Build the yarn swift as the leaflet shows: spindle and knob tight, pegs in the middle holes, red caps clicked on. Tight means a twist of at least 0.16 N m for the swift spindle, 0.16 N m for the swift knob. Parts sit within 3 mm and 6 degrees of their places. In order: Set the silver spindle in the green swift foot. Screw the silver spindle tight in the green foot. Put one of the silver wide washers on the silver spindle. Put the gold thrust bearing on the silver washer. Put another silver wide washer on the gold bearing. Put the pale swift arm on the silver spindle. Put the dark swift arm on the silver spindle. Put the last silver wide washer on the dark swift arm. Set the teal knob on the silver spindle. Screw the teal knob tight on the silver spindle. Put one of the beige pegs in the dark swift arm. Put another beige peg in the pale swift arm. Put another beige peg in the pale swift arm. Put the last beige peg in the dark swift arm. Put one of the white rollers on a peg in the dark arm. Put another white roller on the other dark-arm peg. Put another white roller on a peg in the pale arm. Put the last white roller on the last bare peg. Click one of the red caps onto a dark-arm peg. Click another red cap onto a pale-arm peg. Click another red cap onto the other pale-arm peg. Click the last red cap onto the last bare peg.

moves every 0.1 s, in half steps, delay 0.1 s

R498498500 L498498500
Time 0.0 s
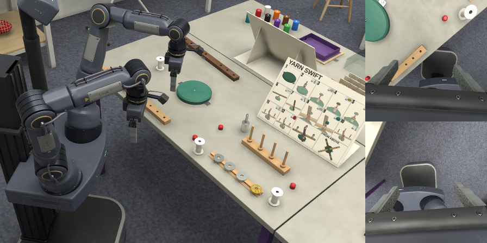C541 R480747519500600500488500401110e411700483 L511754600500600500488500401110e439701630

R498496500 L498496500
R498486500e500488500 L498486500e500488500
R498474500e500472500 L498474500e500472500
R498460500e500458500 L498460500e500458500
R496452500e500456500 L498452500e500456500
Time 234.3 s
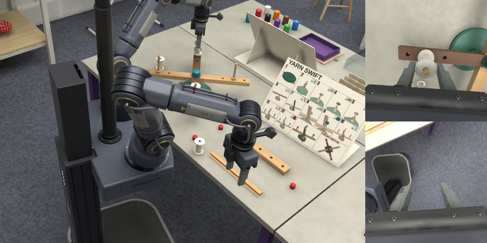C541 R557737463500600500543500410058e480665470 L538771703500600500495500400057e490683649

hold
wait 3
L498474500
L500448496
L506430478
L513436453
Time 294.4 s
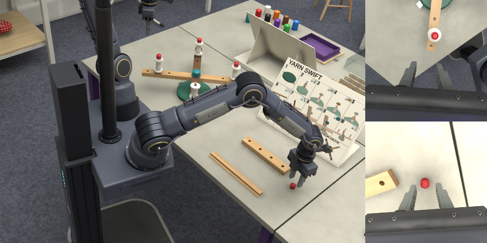C541 R629806519500600500543500410038e568699519 L480737668500600500494500400037e427659613

R496528500
R496516500
hold
hold
R498498498500500500462
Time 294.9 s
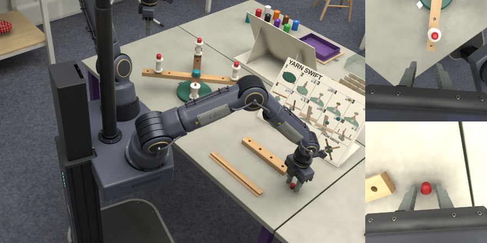C541 R629811520500600500543500410038e569702520 L480737668500600500494500400037e427659613

hold
hold
hold
hold
hold
hold
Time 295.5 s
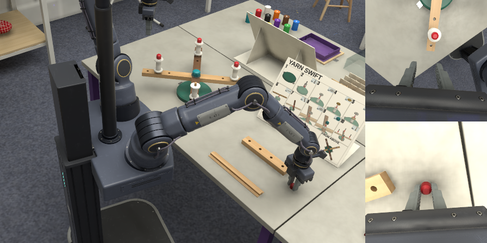C541 R629811519500600500543500410020e569702519 L480737668500600500494500400037e427659613

hold
hold
R498498500
R498498502
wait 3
R496478504
R489454509
R469434527
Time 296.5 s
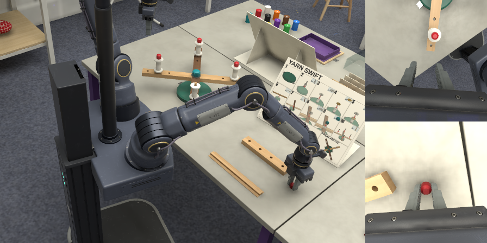C541 R628810520500600500543500410020e569701520 L480737668500600500494500400037e427659613

R449428545
R433434564
R424446575
R422456579
R422456581
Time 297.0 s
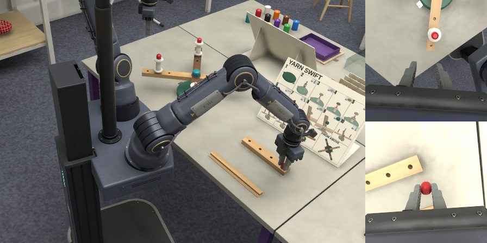C541 R616794532500600500543500410020e557685525 L480737668500600500494500400037e427659613

R420460575
R418462574
R420462577e439464532
R424462577e441468532
R422460577
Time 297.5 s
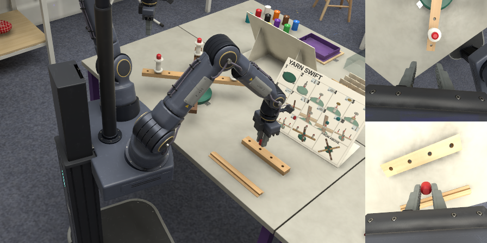C541 R594783555500600500543500410020e538671534 L480737668500600500494500400037e427659613

R420460579
R418460578
R420462579
R420462579
R418464578
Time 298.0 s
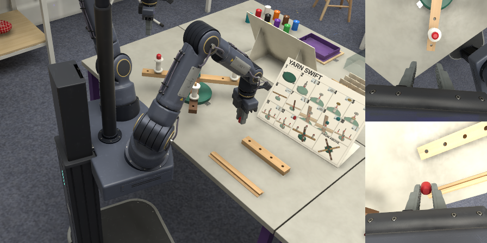C541 R574773575500600500543500410020e523665539 L480737668500600500494500400037e427658613

R418464578
R416464580
R418462580e445498527
R420462577
R423462573
